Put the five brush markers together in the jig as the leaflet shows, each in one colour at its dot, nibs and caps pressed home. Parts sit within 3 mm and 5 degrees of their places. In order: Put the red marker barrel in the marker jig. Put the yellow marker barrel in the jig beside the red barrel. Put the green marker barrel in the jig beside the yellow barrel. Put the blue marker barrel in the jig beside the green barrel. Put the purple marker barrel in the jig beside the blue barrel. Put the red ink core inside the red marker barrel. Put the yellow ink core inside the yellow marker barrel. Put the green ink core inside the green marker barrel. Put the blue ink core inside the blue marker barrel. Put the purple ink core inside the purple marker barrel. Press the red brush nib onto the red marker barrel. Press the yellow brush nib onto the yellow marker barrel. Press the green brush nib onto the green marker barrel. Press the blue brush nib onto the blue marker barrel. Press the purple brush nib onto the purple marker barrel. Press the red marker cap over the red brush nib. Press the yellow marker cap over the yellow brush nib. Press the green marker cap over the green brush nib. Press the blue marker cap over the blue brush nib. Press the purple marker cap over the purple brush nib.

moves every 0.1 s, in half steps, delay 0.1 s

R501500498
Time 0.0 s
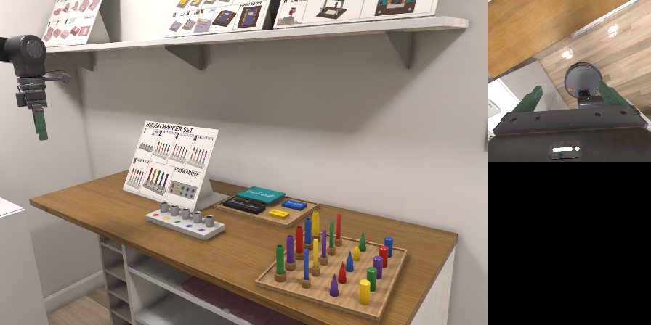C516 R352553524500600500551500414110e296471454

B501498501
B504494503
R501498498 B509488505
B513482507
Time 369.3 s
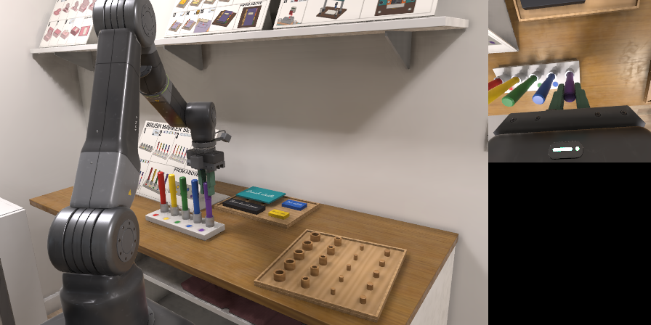C516 R465602528500600500579500438020e437485462

hold
R499508496
R501508498
hold
hold
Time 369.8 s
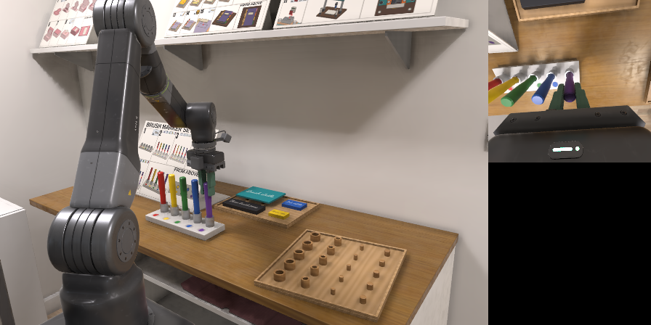C516 R465602528500600500579500438020e437485462

hold
R499504498
R499502498
R501498498
R501494498
R501490498
R499490496
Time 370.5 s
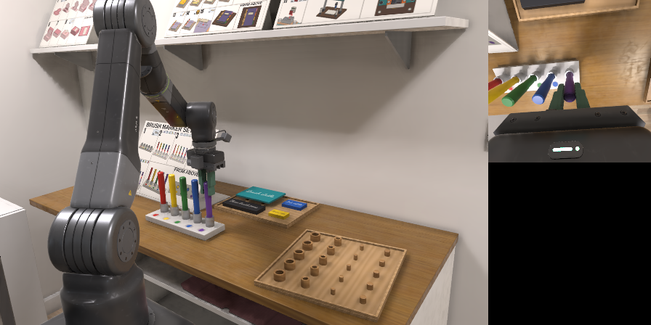C516 R465601528500600499579500438020e437485462

hold
R501496498
hold
hold
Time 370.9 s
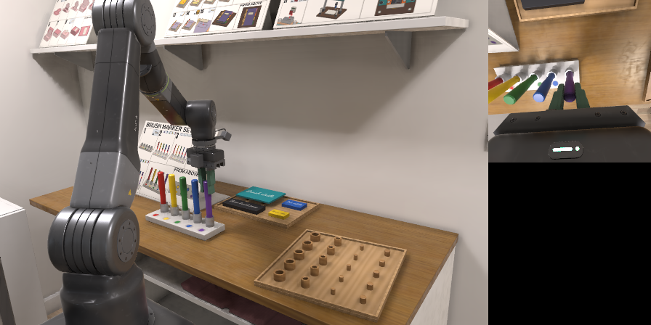C516 R465600528500600499579500438020e437484461

hold
R499500498
R499504498
R499504498
R501504498
R501504496
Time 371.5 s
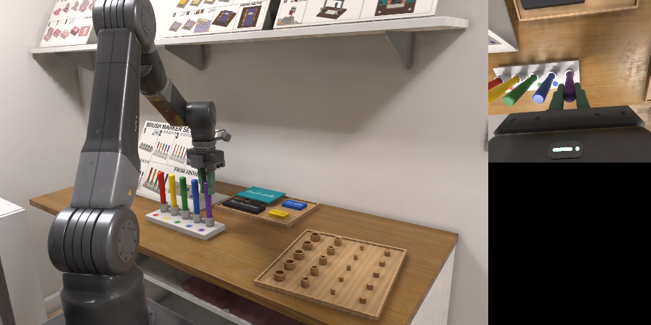C516 R465601528500600499579500438020e437484462

R501504496
R499502498
R499502498
R501498498
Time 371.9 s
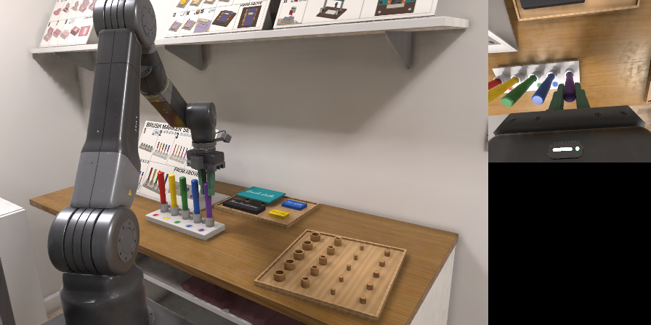C516 R465602528500600500579500438020e437485462

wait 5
R499498498500500500515
R499498498500500500513
hold
hold
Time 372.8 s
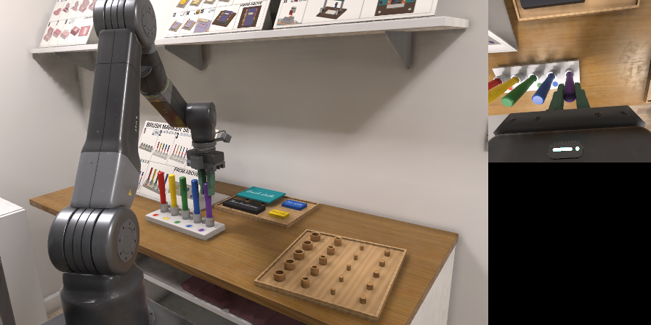C516 R465602528500600499579500438020e437485462

hold
hold
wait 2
R501490496
R501482496
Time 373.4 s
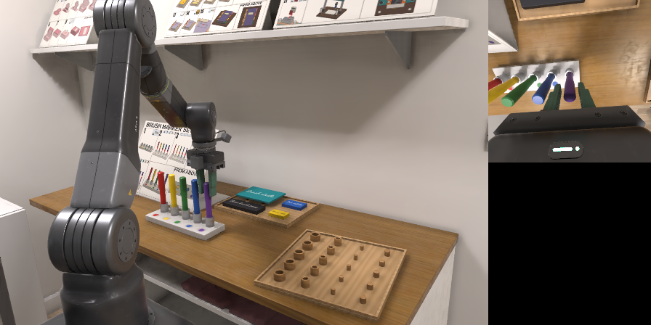C516 R465602528500600499579500438033e437485462

R501470496
R499460498
R499446496
R498436493500500500540
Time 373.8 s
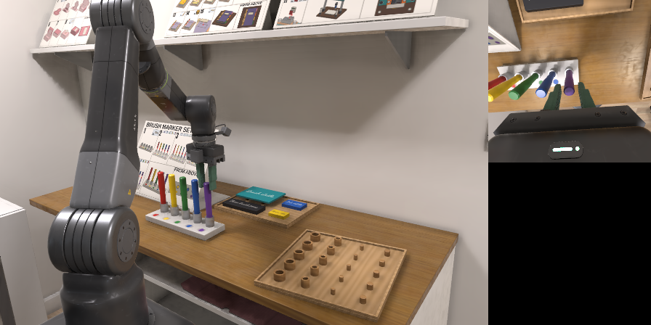C516 R465596527500600499579500438033e437483459

R495430488500500500540
R491430481500500500540
R489434472500500500540
R488440461500500500540
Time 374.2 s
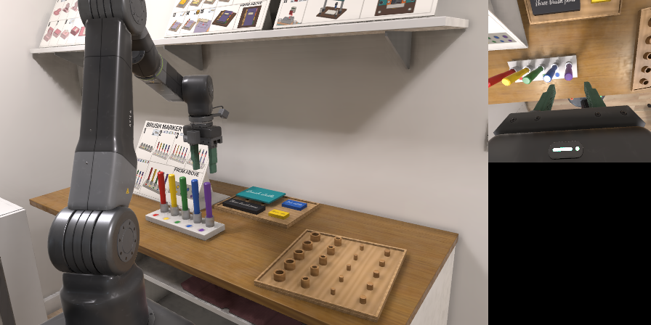C516 R464581525500600500579500438067e435478450

R486450453500500500525
R485460448
R484470452
R486478461
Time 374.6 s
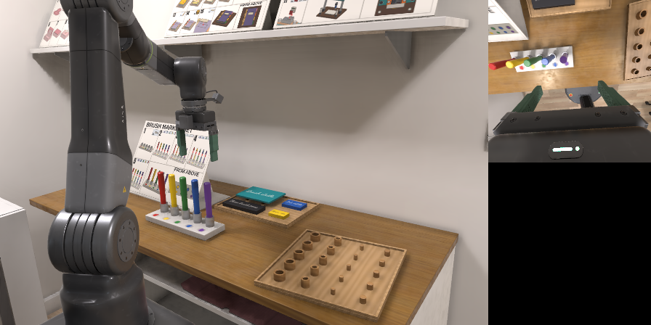C516 R461570516500600500579500438110e432474437

R491486473
R495492482
R498494491
hold
